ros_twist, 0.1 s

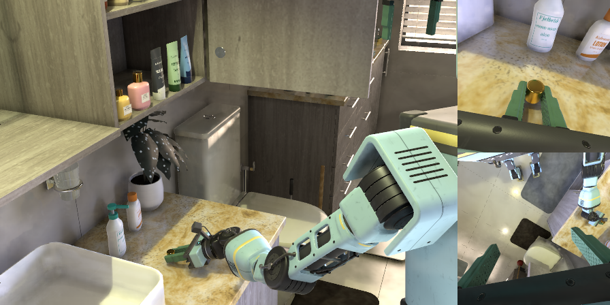R 298 24 1470, 0 0 -100, 0 100 0, 110. L 604 534 805, 56 74 -37, 79 -61 0, 23. Camera -615 802 1690, 85 -32 -41, -36 -93 -2

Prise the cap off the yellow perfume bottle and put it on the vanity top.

right_twist: {linear: {x: 0.000, y: 0.000, z: 0.000}, angular: {x: 0.00, y: 0.00, z: 0.00}}
right_gripper: {position: 0.110}
left_twist: {linear: {x: 0.000, y: 0.000, z: -0.022}, angular: {x: 0.00, y: 0.00, z: 0.00}}
left_gripper: {position: 0.000}
